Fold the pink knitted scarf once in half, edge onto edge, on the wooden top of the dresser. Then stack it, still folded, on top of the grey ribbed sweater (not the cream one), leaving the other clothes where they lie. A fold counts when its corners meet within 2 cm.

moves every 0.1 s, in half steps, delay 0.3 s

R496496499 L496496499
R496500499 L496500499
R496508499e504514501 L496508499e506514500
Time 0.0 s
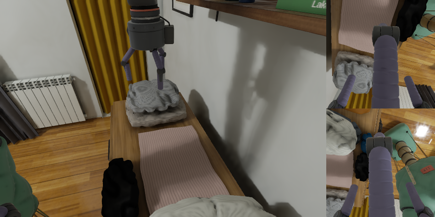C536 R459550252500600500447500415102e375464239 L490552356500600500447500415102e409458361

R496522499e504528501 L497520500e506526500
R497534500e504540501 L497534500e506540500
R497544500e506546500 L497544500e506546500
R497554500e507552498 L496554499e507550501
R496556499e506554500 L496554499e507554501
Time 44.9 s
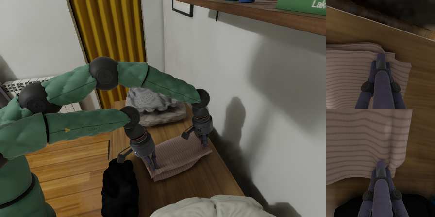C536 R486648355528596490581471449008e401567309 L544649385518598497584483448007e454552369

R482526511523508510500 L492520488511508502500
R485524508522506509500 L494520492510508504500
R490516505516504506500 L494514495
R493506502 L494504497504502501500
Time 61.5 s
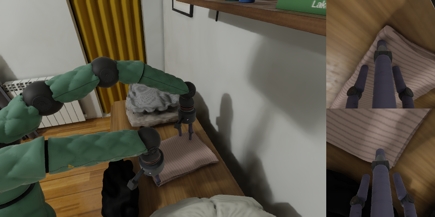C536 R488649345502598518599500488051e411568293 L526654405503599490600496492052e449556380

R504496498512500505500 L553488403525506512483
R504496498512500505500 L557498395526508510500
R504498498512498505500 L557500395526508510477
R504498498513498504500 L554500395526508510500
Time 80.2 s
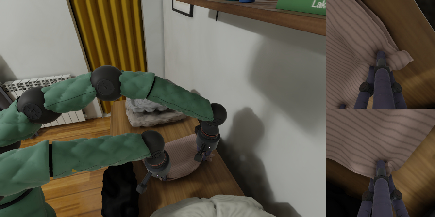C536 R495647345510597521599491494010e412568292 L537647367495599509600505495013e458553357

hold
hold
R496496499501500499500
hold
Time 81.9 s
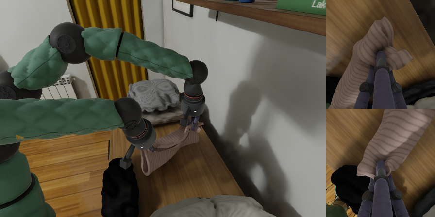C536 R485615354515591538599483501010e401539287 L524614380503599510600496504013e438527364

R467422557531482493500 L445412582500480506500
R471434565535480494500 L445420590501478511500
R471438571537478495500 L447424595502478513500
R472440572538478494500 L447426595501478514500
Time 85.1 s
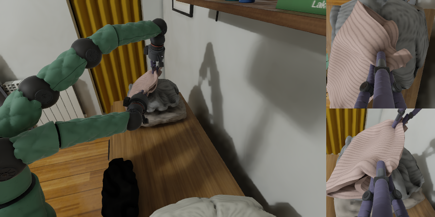C536 R474608428508517598568427507009e402580313 L487599473487596525574493567012e432546396

R535540483482518484500 L543546482495504490500
R530538484482516487500 L539542484495504490500
R526532486487514488500 L532534486497504492500
R514520488491510492500 L518522489498502493500
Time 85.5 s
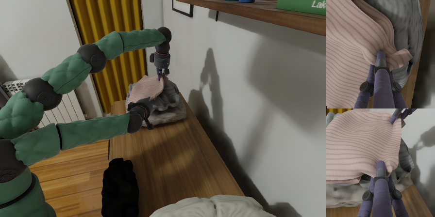C536 R481616425520526594562422508009e402581313 L495608470492597523575491566012e436551396

hold
R494500495
R493498496499500499500
R494498497
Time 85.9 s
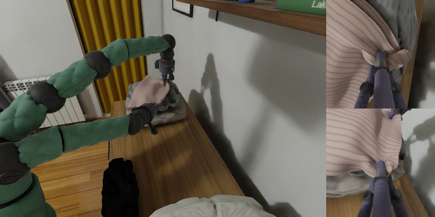C536 R487623423530532590557418510009e402584314 L502615468497598521576489564012e438556396

hold
hold
hold
R490476493501498501500 L493478493
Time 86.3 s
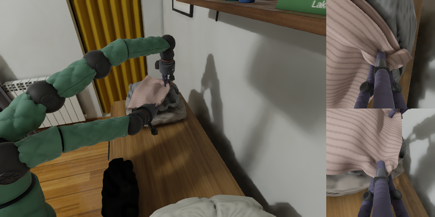C536 R487623423531533589556418511009e402584314 L503616468498598521576488564012e438556396

R485456489503496506500 L489456488499502499500
R481428483506494511500 L483426480497504497500
R473412479508492515500 L479406476497504497500
R472402477509490517500 L478396474497504497500
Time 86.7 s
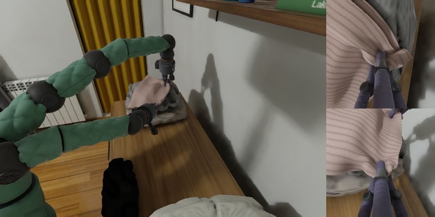C536 R487622423530532590557419510009e402584314 L503614467498598520576488564012e438555396

R472400474506490517500 L480396468496504499500
R473404462502492521500 L485398454494508500500
R475404447497494527500 L490402437493512502500
R474404430490496532500 L493406421492516503500
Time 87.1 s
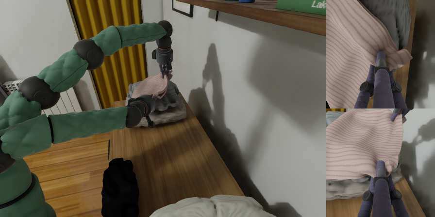C536 R484607420523530593564423509009e402571311 L500598464500598519577488562012e435546393

R474406422486498533500 L496408410489520503500
R473410419482500535500 L498412404487520505500
R475412418482500535500 L501414404487520505500
R476418416479500535500 L504420401489522503500
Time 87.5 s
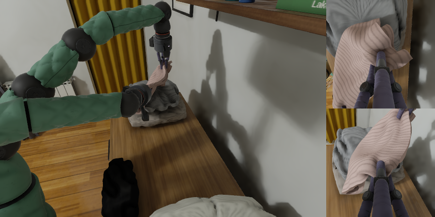C536 R480590410515535592575435513009e401555304 L499581452500599515582491557012e432536388

R480424412478502534500 L508430396490524502500
R488448409472510528500 L516456387494526497500
R495472407467516521500 L524484381497526492500
R501492406464520516500 L529506378499526486500
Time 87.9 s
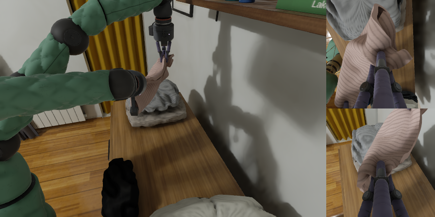C536 R476575396506547588587454518009e399540295 L500566435499600509589497546012e431529382

R505500408464522513500 L531516380502526483500
R507504409462522512500 L534520379502526483500
R508508410461522513500 L535522381502528483500
R508512410462522512500 L534526382501528484500
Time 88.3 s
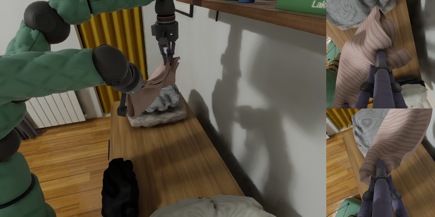C536 R476570379507564577594469517009e396532288 L505564414505600508595493531011e424518372

R507518412464524513500 L533530384501526487500
R506530416468522511500 L528542385500524494500
R506540419469522513500 L526550391499524499500
R506546425474520511500 L523556397499522501500
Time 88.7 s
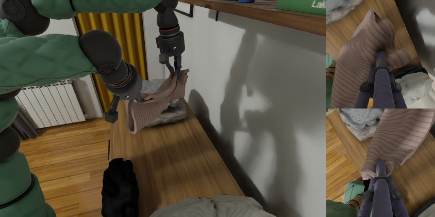C536 R478572363510580559597480510009e395528284 L511569392516598508597483515011e417510366

R504544433476520511500 L521552408499520501500
R500534446482516508500 L513542426499516501500
R498524460486510506500 L507528447499512501500
R498512479492506503500 L503514470497508500500
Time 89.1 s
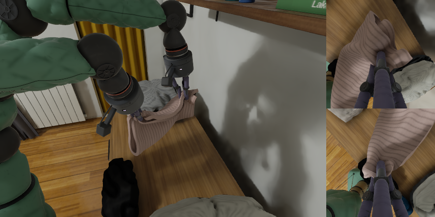C536 R479580349511590543599488499009e395527282 L517579373517598505598482501011e418510362

R497504492
hold
hold
hold
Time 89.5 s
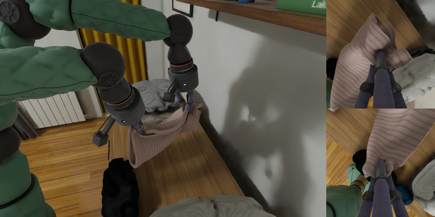C536 R480584342510593536599492494009e395527280 L519584364517598503598483495011e421512360

hold
hold
hold
hold
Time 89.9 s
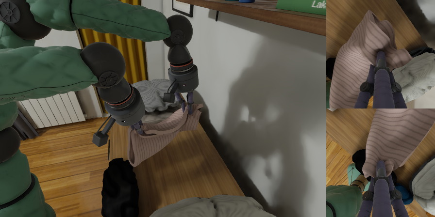C536 R480584342510593535599492494009e395527280 L519584364517598503598483495011e421512360

L496496499501502501500
hold
hold
hold
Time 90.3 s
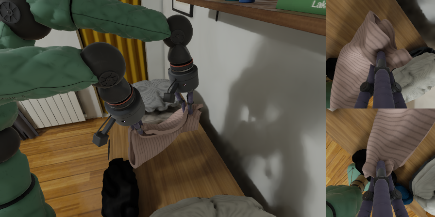C536 R480584342510593535599492494009e395527280 L519584364517599503598483495011e421512360

hold
hold
hold
hold
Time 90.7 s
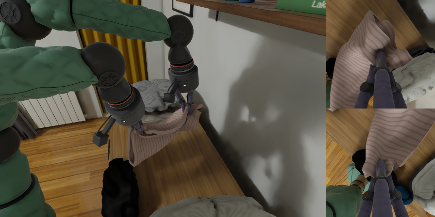C536 R480584342510593535599492494009e395527280 L519584364516599503599484494011e421512360

hold
hold
hold
hold
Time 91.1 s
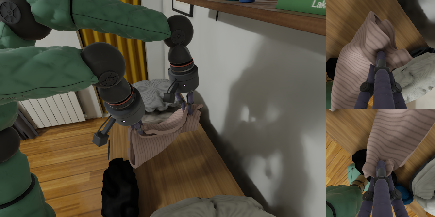C536 R480584342510593536599492494009e395527280 L519584364516599503599484494011e421512360

hold
hold
hold
hold
